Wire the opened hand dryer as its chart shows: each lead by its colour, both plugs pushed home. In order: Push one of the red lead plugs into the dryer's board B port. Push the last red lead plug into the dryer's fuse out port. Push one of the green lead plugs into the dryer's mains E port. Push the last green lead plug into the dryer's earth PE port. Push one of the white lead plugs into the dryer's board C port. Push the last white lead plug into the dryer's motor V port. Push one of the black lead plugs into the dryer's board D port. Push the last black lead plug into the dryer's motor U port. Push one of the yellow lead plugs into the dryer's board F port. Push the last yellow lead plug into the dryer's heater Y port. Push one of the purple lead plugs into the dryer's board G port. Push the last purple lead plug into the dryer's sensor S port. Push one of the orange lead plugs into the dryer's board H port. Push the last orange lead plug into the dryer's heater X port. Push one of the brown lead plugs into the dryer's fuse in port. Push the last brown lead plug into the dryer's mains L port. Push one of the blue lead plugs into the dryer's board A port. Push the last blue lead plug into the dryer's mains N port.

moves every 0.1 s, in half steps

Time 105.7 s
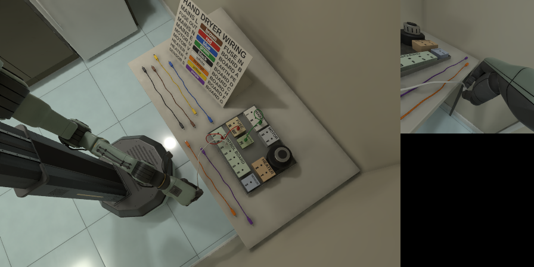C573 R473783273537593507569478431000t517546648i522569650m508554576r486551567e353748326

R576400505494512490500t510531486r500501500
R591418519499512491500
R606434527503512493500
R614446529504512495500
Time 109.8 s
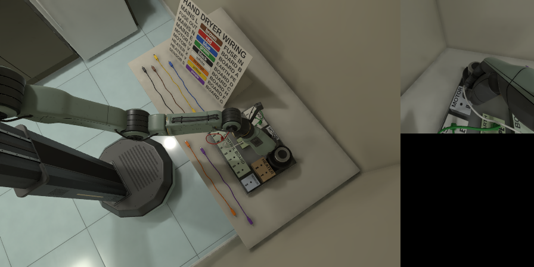C573 R551774324541584535551510415000t515546647i524569650m508554575r486552567e423724326

hold
hold
hold
R500504500t508529488i504470486m500500501
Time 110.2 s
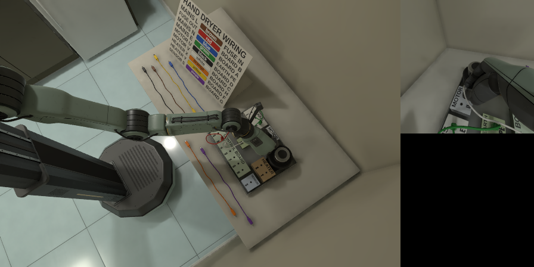C573 R550774324542584535551510415000t515546647i523569650m508554575r486552567e423725326

Rt506517494i502482493m500499505r500498504
R498504501498500501500t505499500i499498499m500499507r501497509
Rt504491501i498506500m500499508r500499509
Rt504489501i497507500m500500507r500499507
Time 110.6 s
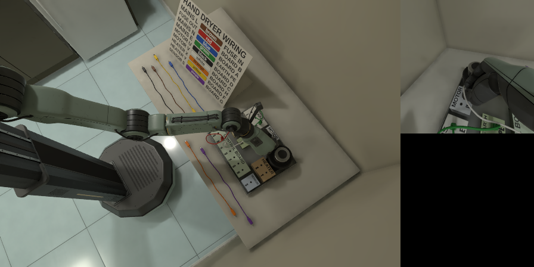C573 R550774324542584534551509415000t516545648i523570650m508553581r487549573e422725326

Rt504490501i498507500m500500504r500499505
Rt502493501m500500503
Ri499501500m500500503
R496492498i500499500
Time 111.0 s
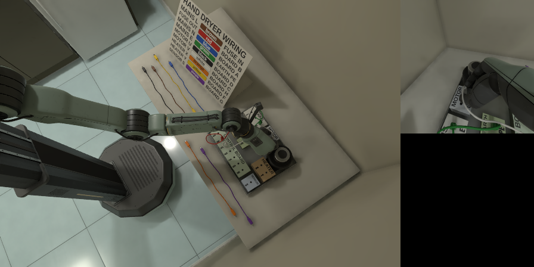C573 R550774324541584534551510415012t521534649i521578650m508553587r487548580e422725326

R489472490m500500502
R481450484t499500500
R473430479t499501500
R467410473t499502500
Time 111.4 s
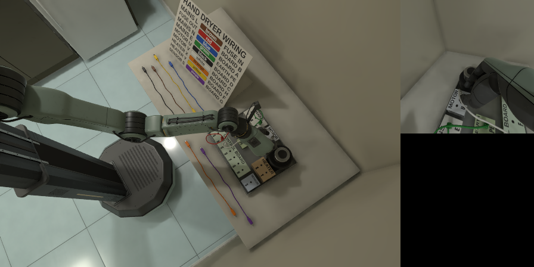C573 R546764321542584534551509415012t520533649i521576650m508553589r487548580e419727325

R463394466498498501500
R456394478490496499500t500502499
R442412517474492495500
R426438552463488493500t500501500
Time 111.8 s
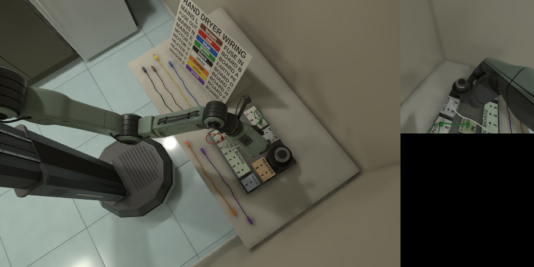C573 R536743318543586527554500416010t520536648i521576650m508553589r487548580e414731325

R412458571464486494500
R402474574467484497500
R395488574473484498500
R392496569477484497500
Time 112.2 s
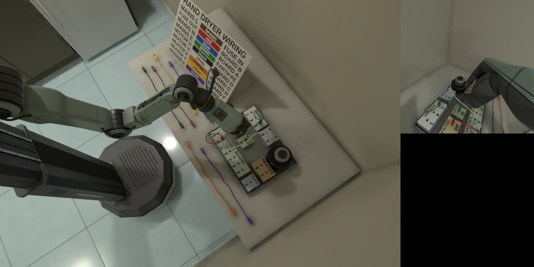C573 R518736331544589511561479424010t520536649i521576650m508553589r487548580e397740332

R391500560481486500500
R396498552480486503500
R407490543480486503500
R421484536482490502500
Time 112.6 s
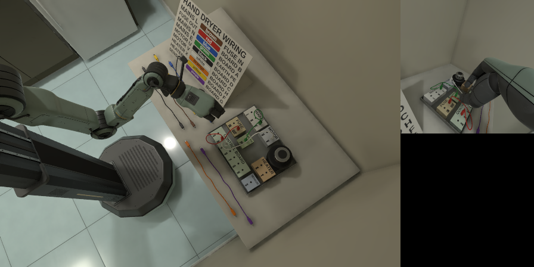C573 R495735343544590502568467435010t520536649i521576650m508553589r487548580e380746333

R441482529485492502500
R460484522488494503500
R481492512
R496498505498498501500
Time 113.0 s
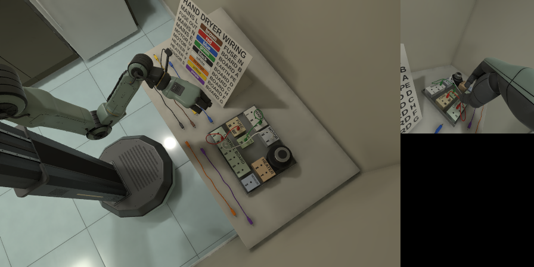C573 R483731349544590495572461442010t520536649i521576650m508553589r487548580e375747334

hold
hold
B501500498
B506500492
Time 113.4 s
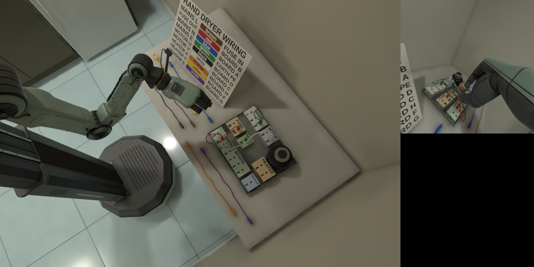C573 R483732349544590495572461443010t520536649i521576650m508553589r487548580e375747334

B514500481
R504502500 B522499469
B529499459
B535499452
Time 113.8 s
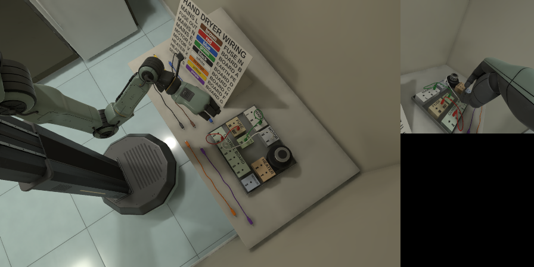C573 R493731340543590491567461436010t520536649i521576650m508553589r487548580e384747335

B540498445
R502500499 B543498440
B544498439
B543497439
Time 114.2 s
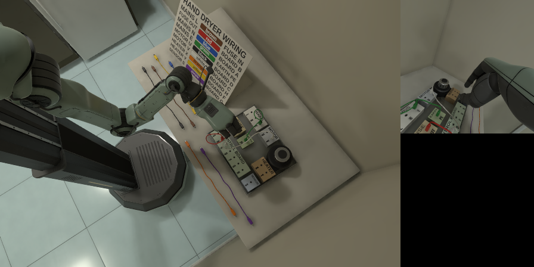C573 R512731321541590483555461426010t520536649i521576650m508553589r487548580e404746336

R499500498 B542498441
B538498449
B533498455
B527499463
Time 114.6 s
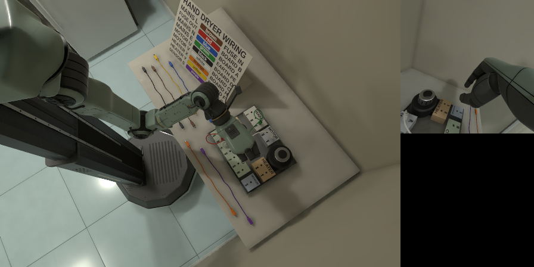C573 R526732300537590477542462418010t520536649i521576650m508553589r487548580e421747333

B520499474
R498498501 B512499484
R498498504
hold
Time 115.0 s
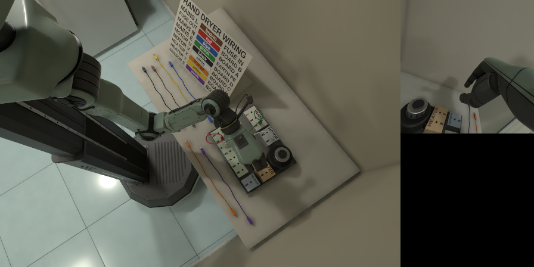C573 R531732294536590475537462415010t520536649i521576650m508553589r487548580e428746331

hold
hold
hold
R490502511494498506500
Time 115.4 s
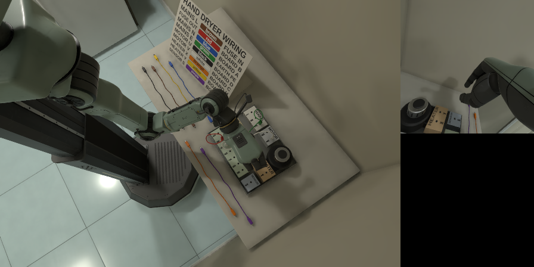C573 R530732294536590475537461416010t520536649i521576650m508553589r487548580e427746331

R474504526487496510500
R459506540481494514500
R448510549475492520500
R438512559471488525500
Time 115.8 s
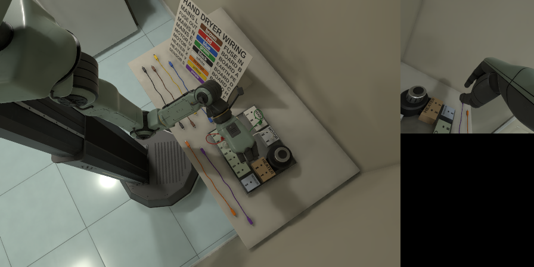C573 R523733300529589466544456422010t520536649i521576650m508553589r487548580e420748333

R429514565468486529500
R426516567467484530500
R424520568467482530500
R425522565468482529500
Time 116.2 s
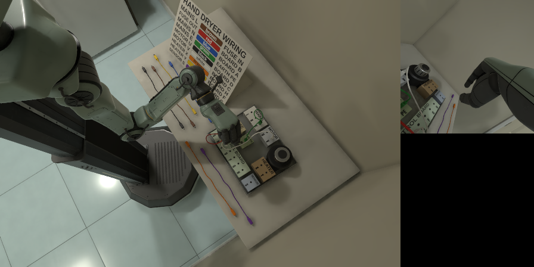C573 R507735314516583446561449440010t520536649i521576650m508553589r487548580e407749331

R426524559471482529500
R430526555473480528500
R433528551474478526500
R432532549475476525500
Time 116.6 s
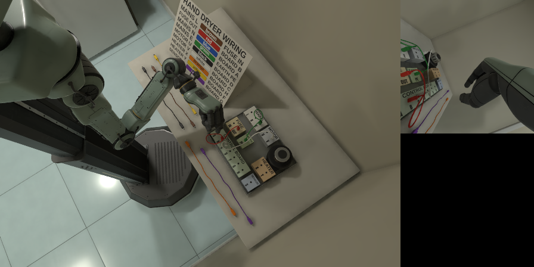C573 R489741327511569429581452466010t520536649i521576650m508553589r487548580e398748323

R435536547475474525500
R439540547477472524500
R443544542479472523500
R444548535480470521500
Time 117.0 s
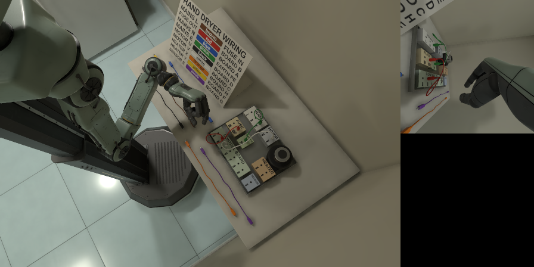C573 R477747336516558420591460489010t520536649i521576650m508553589r487548580e395746311

R445550529483468522500
R447556525486466520500
R450560521488464519500
R452564518489464521500
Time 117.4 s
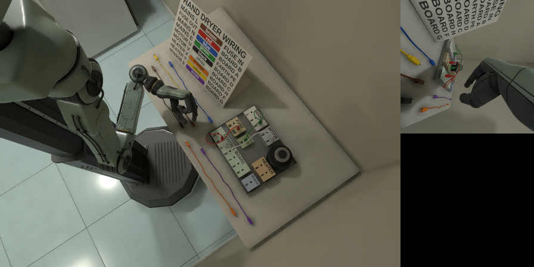C573 R466758343530550419595474518010t520536649i521576650m508553589r487548580e399742296

R452568518490462522500
R454568517492464526500
R458562512494470525500
R466554509496478521500
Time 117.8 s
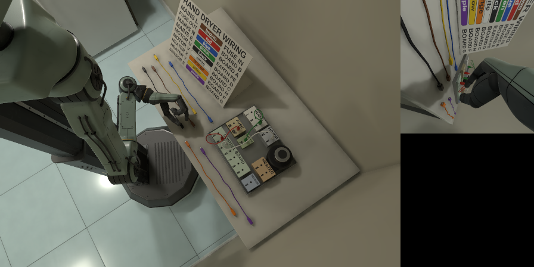C573 R456772346544550425588491546010t520536649i521576650m508553589r487548580e410738287

R479550508501486516500
R490540506500494512500
R495520503
R498504501501500502500
